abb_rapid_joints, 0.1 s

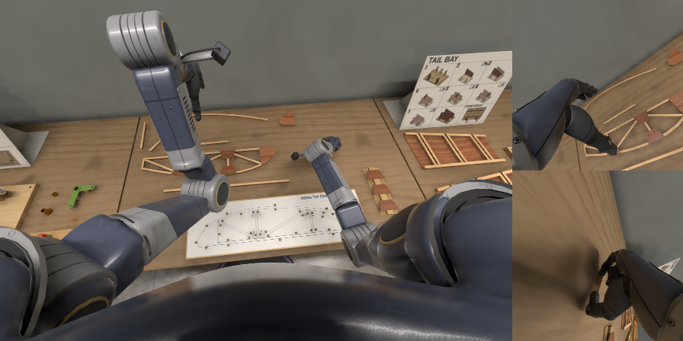R joints 51 17 -62 73 -34 -62 27, 498 -379 6, -15 -57 -81, 96 -27 1, 19, tips 17 23 106, 17 69 108, 6 44 67, -10 41 60, -22 40 54. L joints -30 50 17 106 -24 -115 -4, 506 106 353, 0 0 -100, -100 0 0, 96, tips 15 12 123, 21 -106 124, 4 -106 125, -13 -107 122, -28 -104 102. Torso joints 735. Base. Head -6 63. Camera 97 -7 716, 45 -4 -89, -10 -100 0
T_ROB_R: MoveAbsJ [51.3,17.3,-61.6,73.1,-33.9,-61.9,26.5], vmax, fine, tool0;
T_ROB_R: g_MoveTo 19.2;
T_ROB_R: Set_thumb [16.9,22.7,106.3];
T_ROB_R: Set_index [16.9,69.5,107.7];
T_ROB_R: Set_middle [6.5,44.4,66.9];
T_ROB_R: Set_ring [-10.1,41.3,60.0];
T_ROB_R: Set_little [-21.5,39.9,54.2];
T_ROB_L: MoveAbsJ [-30.0,50.1,17.2,106.1,-24.1,-114.9,-3.8], vmax, fine, tool0;
T_ROB_L: g_MoveTo 96.0;
T_ROB_L: Set_thumb [15.0,12.0,123.1];
T_ROB_L: Set_index [21.1,-105.7,124.2];
T_ROB_L: Set_middle [4.0,-106.2,125.3];
T_ROB_L: Set_ring [-12.5,-106.9,121.5];
T_ROB_L: Set_little [-28.2,-104.4,102.2];
Set_torso [735.0];
Set_base [0.0,0.0,0.0];
Set_head [-5.7,63.0];

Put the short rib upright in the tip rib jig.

T_ROB_R: MoveAbsJ [47.0,19.0,-63.5,69.1,-39.8,-66.2,30.9], vmax, fine, tool0;
T_ROB_R: g_MoveTo 16.2;
T_ROB_R: Set_thumb [16.5,23.8,105.7];
T_ROB_R: Set_index [16.9,66.3,106.7];
T_ROB_R: Set_middle [6.5,44.7,66.2];
T_ROB_R: Set_ring [-10.2,41.3,60.0];
T_ROB_R: Set_little [-21.3,39.9,54.2];
Set_base [-0.1,-0.1,0.0];
